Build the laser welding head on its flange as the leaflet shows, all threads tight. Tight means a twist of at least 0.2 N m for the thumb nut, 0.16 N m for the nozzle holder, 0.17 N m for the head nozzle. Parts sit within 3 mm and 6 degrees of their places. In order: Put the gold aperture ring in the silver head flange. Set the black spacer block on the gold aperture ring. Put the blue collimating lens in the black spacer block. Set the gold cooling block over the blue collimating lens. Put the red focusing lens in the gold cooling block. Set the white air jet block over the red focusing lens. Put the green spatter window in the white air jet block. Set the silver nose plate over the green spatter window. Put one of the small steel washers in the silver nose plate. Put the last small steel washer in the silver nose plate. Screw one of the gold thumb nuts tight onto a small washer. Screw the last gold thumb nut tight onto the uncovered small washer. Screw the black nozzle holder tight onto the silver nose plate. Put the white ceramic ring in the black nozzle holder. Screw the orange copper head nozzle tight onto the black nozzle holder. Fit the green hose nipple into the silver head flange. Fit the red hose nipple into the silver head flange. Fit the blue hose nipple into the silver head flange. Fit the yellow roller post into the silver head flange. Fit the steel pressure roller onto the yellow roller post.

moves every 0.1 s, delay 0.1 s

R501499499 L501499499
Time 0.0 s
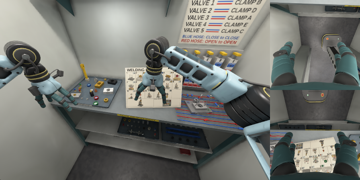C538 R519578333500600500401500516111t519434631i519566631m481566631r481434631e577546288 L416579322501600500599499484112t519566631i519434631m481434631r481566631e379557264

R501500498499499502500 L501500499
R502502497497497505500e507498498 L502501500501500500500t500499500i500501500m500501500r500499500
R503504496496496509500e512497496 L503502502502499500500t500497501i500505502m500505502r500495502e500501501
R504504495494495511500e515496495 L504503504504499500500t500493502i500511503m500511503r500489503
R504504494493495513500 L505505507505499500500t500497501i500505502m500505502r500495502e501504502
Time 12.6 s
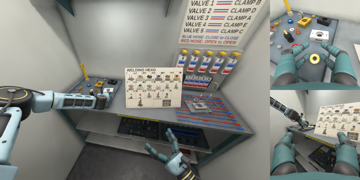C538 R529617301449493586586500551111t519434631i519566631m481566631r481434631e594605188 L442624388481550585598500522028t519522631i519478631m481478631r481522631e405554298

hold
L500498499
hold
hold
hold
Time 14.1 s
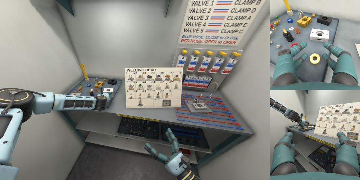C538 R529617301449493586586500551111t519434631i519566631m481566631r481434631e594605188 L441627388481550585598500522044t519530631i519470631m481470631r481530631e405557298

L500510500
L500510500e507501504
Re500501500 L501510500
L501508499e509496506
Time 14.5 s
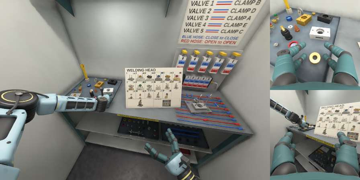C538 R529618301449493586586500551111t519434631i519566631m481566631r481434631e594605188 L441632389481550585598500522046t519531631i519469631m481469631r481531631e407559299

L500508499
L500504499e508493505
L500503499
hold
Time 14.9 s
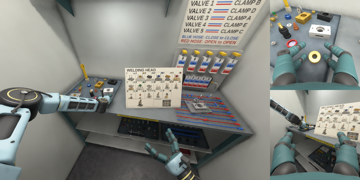C538 R529617301449493586586500551111t519434631i519566631m481566631r481434631e594605188 L441633389481550585598500522046t519531631i519469631m481469631r481531631e409557301

hold
Lr500501500
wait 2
L500501499t500497500i500504500m500504500r500496500
L500502498t500492499i500512498m500511498r500489498e503498502
Lt500485496i500522494m500521494r500479494
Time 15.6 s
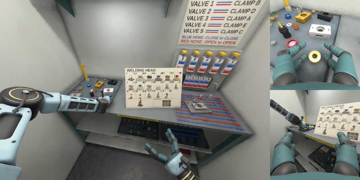C538 R529618301449493586586500551111t519434631i519566631m481566631r481434631e594605188 L441633389481550585598499522040t519528631i519472631m481472631r481527631e409557301

Lt500478493i500532488m500531488r500469488
Lt500502501i500496501m500498501r500502501
Lm500497502r500504502
Lm500497502r500504502
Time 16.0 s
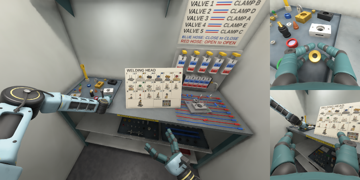C538 R529618301449493586586500551111t519434631i519566631m481566631r481434631e594605188 L441634389481550585598500522021t519521630i519484629m481475631r481524630e410557301

Lt500498501i500499503r500502501
L500500500t500496500i500503501
Lt500495500
Lt500495500i500505500m500500499
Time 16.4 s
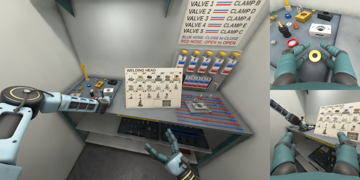C538 R529618301449493586586500551111t519434631i519566631m481566631r481434631e594605188 L441634389481550585598500522023t519520631i519481631m481474632r481525631e410557301

Li500505500
Lt500495500i500505500
Lt500495500i500505500
Lt500495500i500505500
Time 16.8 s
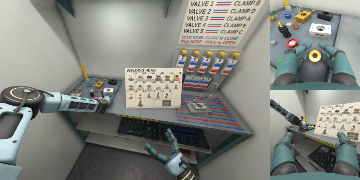C538 R529618301449493586586500551111t519434631i519566631m481566631r481434631e594605188 L441634389482550585598500522012t519514631i519486631m481474631r481525631e410557301

Lt500495500i500505500
Lt500495500i500505500
Lt500495500i500505500
Lt500495500i500505500
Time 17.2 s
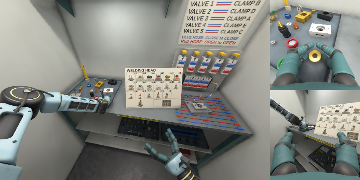C538 R529618301449493586586500551111t519434631i519566631m481566631r481434631e594605188 L441634389482550585598500522000t519508631i519492631m481474631r481525631e410557301

Lt500499499i500503499m500503500r500496499
Lt500492496i500513494m500514497r500485496
Lt500485492i500523487m500525492r500474491
Lt500480489i500529480m500532486r500468485
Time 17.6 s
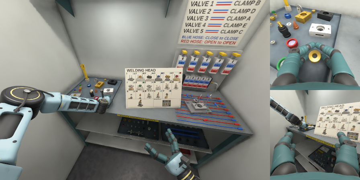C538 R529618301449493586586500551111t519434631i519566631m481566631r481434631e594605188 L441634389481550585598500522000t519506630i519495631m481476631r481522631e410557301

hold
Lr500469485
hold
Li500528481
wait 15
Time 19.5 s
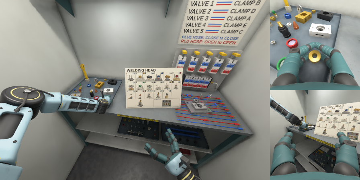C538 R529618301449493586586500551111t519434631i519566631m481566631r481434631e594605188 L441634389481550585598500522000t519505630i519495630m481477631r481521630e410557301

hold
hold
hold
hold
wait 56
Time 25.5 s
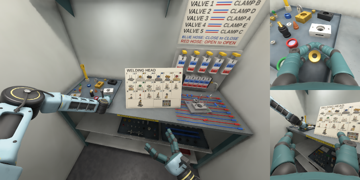C538 R529618301449493586586500551111t519434631i519566631m481566631r481434631e594605188 L441634389481550585598500522000t519505630i519495630m481477631r481521630e410557301

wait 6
L500498499
hold
L500495499
L500493499
L500490499e494501496
Re500503500 L500488499
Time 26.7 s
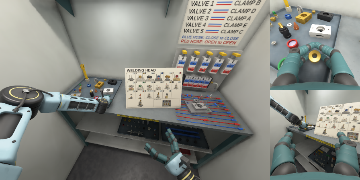C538 R529617301449493586586500551111t519434631i519566631m481566631r481434631e594605188 L441632389481550585598500522000t519505630i519495630m481477631r481521630e409556301

L500486499e491502494
Re500499501 L500483499
L500484499e490502494
L501483499
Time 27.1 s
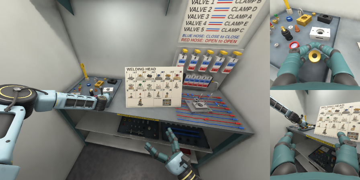C538 R529616301449493586586500551111t519434631i519566631m481566631r481434631e594605187 L441626389481550585598500522000t519505630i519495630m481477631r481521630e407554299

L500487499
L500489499
hold
L500495499
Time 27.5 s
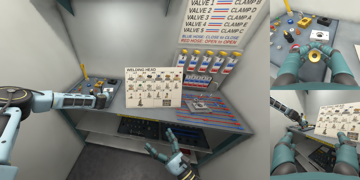C538 R529616301449493586586500551111t519434631i519566631m481566631r481434631e594605188 L441623389481550585598500522000t519505630i519495630m481477631r481521630e405555298

hold
hold
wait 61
L503497496500501500500
L506494493500502500500
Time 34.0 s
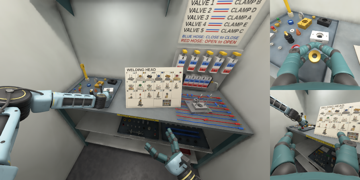C538 R529616301449493586586500551111t519434631i519566631m481566631r481434631e594605187 L441623388481550585598500522000t519505630i519495630m481477631r481521630e405554298

L509490489500504500500
L513487486500506500500
L517483482500509500500
L520480479500510500500
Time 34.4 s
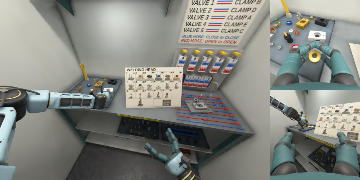C538 R529616301449493586586500551111t519434631i519566631m481566631r481434631e594605187 L445620385486550586599500516000t519505630i519495630m481477631r481521630e402553296

L523477476500511500500
L525477475500512500500e484499486
Re500500500 L527480474500514500500
L527484475500515500500
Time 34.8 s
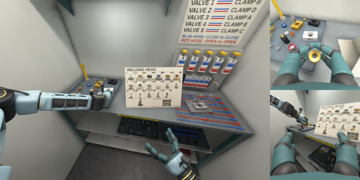C538 R529616301449493586586500551111t519434631i519566631m481566631r481434631e594605188 L452613378497550586600500504000t519505630i519495630m481477631r481521630e397551292

L526488477500515500500
L528493478500515499500e488516489
Re500500500 L527494481500514499500e484543483
L523495483500513499500e483563477
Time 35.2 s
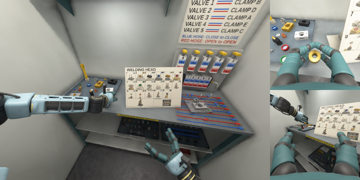C538 R529616301449493586586500551111t519434631i519566631m481566631r481434631e594605188 L462610371511550586599499487000t519505630i519495630m481477631r481521630e394554289

L513494486501511500500e485560475
L507496486502510501500
L511496484502511500500
L520495481501514500500
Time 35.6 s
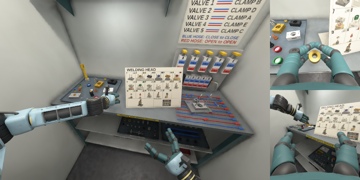C538 R529616301449493586586500551111t519434631i519566631m481566631r481434631e595605188 L468609366523550584597500474000t519505630i519495630m481477631r481521630e390569283

L526495479501516500500
L528495477500518500500
L528495476500518500500
L528495476500518500500
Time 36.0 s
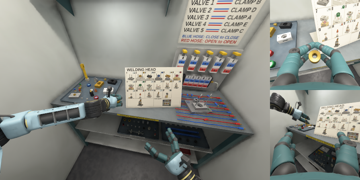C538 R529616301449493586586500551111t519434631i519566631m481566631r481434631e594605188 L475608360536550579591500459000t519505630i519495630m481477631r481521630e389569281

L528496476500518500500
L529496476500518499500
L529496477500519499500
L528495477500519500500
